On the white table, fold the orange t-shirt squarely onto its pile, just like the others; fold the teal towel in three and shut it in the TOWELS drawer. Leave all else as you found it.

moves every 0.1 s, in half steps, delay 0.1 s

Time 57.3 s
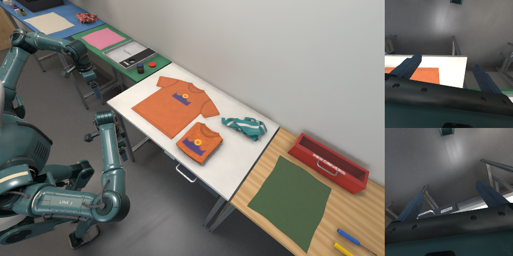C553 R436693359500600499438500578110e456650287 L396670429501600500438500579110e327629455

hold
R508492499 L504494500
R518478498502498498500 L510484501502500498500
R532462497504498496500 L520472502504500496500
R544446496506496495500 L526462503504500496500
R550438497506496495500 L531456505506500495500
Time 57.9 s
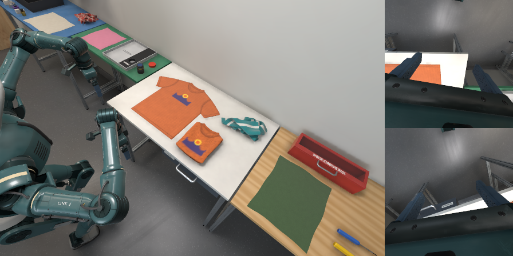C553 R441687358502600501437500577110e455649286 L399665429503600501438501578110e328627454

R552438497505496493500 L530456503505500493500
R552436497505496493500 L530454503505500493500
R552436495505496493500e489466493 L531454505505500493500
R552438495505496493500e485456491 L533456505505500493500
R552438497505496493500e485458495 L530456503505500493500
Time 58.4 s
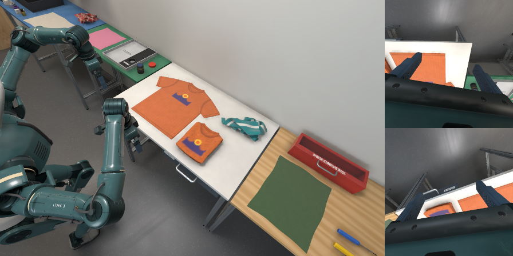C553 R455670357507600507434499575110e453643283 L407653430508600506438500578110e334622448

R552438497505494493500e488464501 L530454503505500493500
R552436497505494493500e491472507 L533454505505500493500
R550438497505496493500e489470509 L533456505505500493500
R552438497505496493500e485464510 L530456503505500493500
R552436495505496493500 L530454503505500493500
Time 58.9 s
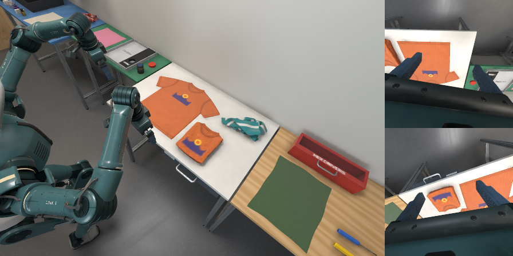C553 R470653357511599512430499571110e450634284 L416640431513599510438500579110e341617441

R552436495505496493500 L531454505505500493500
R552438497505496493500 L531456505505500493500
R550438497505496493500 L533454505505500493500
R552438497505496493500 L532454503505500493500
R552438497505496493500 L532454503505500493500
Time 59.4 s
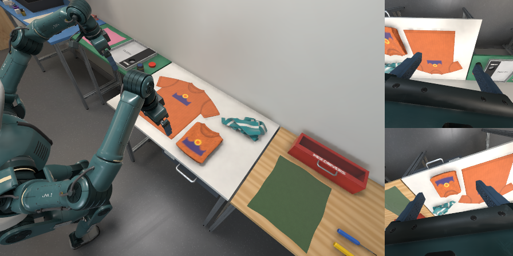C553 R484635356516597518427499568110e447626290 L424628432519597515438500579110e349613431

R540448498503498494500e493484547 L529458505505500493500
R522474500502500496500e503502532 L526462503506500495500
Re505508512 L522466504506500495500
L514480501
L504492502
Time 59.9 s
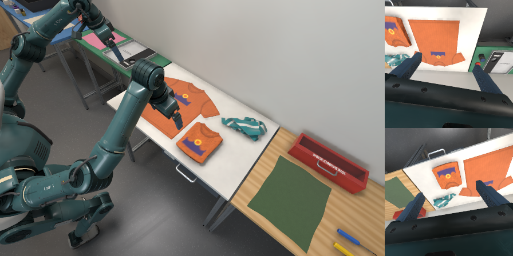C553 R491626355518596521426499567110e446623300 L431618433523595518438500579110e359611416

hold
hold
hold
L500500500 B505497503
B513490510
B523483517
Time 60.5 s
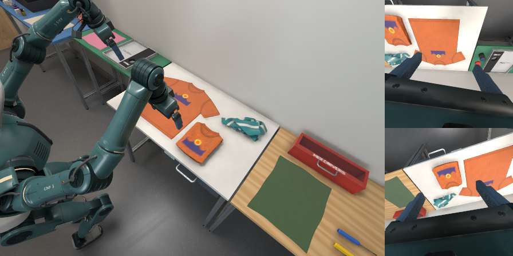C553 R491626356519596521426500567110e447623300 L431617433524595519438500579110e360611414

B532477523
B539473527
B543470531
B545469532
B544470532
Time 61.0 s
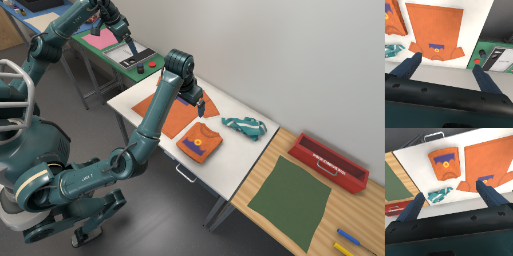C553 R511626371517596522420500560110e471623312 L444617443522595521431500573110e375611418

R500500500 B541472529
B535475525
B528480520
B519487514
B509494507
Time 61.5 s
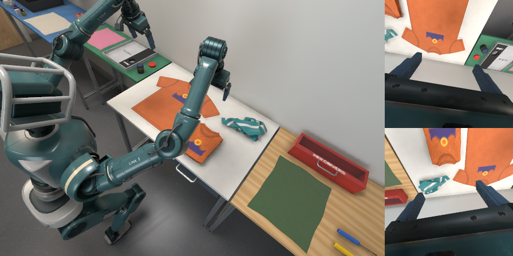C553 R532627392514596524414500552110e499623328 L458617456519595523424500565110e392611424

hold
hold
hold
hold
hold
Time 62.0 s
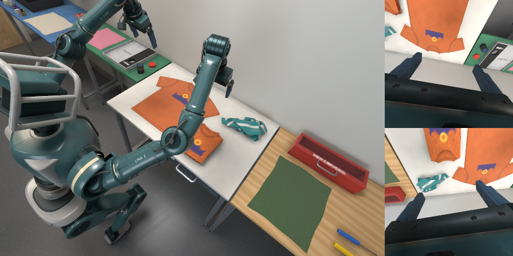C553 R534626394514596524414500550110e501623330 L459617458519595523423500564110e393611424

hold
R492514503502500500497 L496516498500500500497
R484532504502502498491e515514466 L494536497502500498491
R475550506504504498500e522522456 L487558493
R467560507504504498493 L483572488502500498493
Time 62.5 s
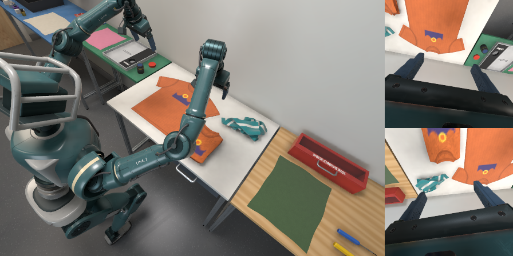C553 R532631395515596525414500551101e503625327 L458622457520595525423500564101e388611430

R465568507504504498500 L483578488504500496500
R463570510506504497494 L483578488504502496494
R463568510506504497500 L483578488502502498500
R463568508506504497494 L483576488502500498494
R465568507504502498500 L483578488502500498500
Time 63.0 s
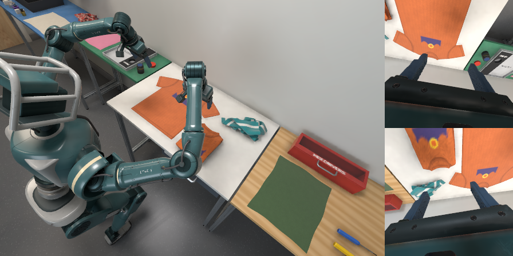C553 R521650397519594529416500555083e509635316 L454643454523593528423500564084e372617446

R465568509504502498494 L481578488504500498494
R463568510506504497500 L481578490504502498500e470520521
R463570510506504497493e505518485 L483576490502502496493e474518519
R463570510504504498500 L483576488502500496500
R465568507504504498494 L481576490504500498494
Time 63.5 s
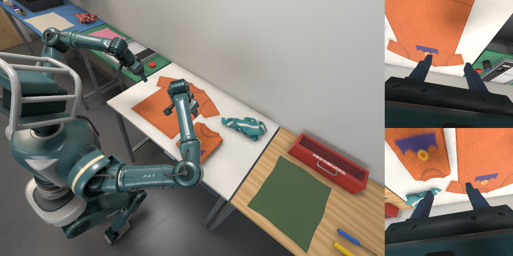C553 R511669399523592532418500558069e512642312 L449665451526591531423500564069e363623453

R465568507504504498500 L483576490504500498500
R465568509506504495494 L483576488502500498494
R465570509506504495500 L483576490504500498500
R463568508504502498494 L483574490504500496494
R463568508504502498500 L483576488504500496500
